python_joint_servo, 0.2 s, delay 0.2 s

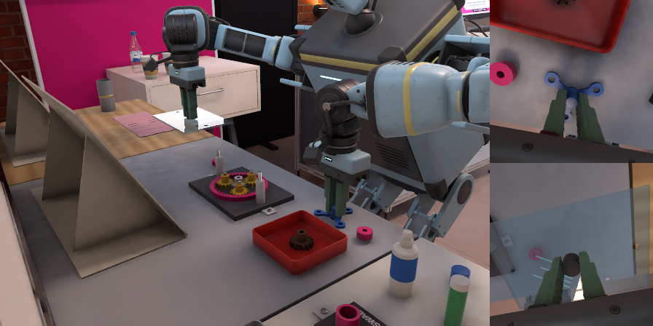R joints 143 50 -96 109 106 -95 57, 482 -241 128, 0 0 -100, 2 -100 0, 21. L joints 140 52 -108 130 96 -80 77, 400 213 22, 0 0 -100, 3 -100 0, 14. Torso joints 335. Base. Camera 912 724 413, -48 -79 -38, -84 54 -4
right.servo_j([2.491, 0.872, -1.670, 1.896, 1.849, -1.665, 1.001])
right.gripper.move(0.021)
left.servo_j([2.448, 0.915, -1.889, 2.267, 1.680, -1.401, 1.343])
left.gripper.move(0.014)
torso.move(0.335)
base.move(0.000, 0.000, 0.000)

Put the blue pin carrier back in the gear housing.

right.servo_j([2.492, 0.872, -1.669, 1.896, 1.850, -1.666, 1.002])
right.gripper.move(0.010)
left.servo_j([2.472, 0.920, -1.866, 2.267, 1.717, -1.426, 1.337])
left.gripper.move(0.006)
